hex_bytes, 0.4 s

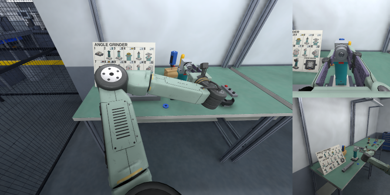R 239 246 556, -3 -2 100, 100 0 3, 34. Base. Head 9 39. Camera 482, 0 63 78, 100 0 0

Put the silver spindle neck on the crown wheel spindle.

8017FD889800800800FFF800800800800800
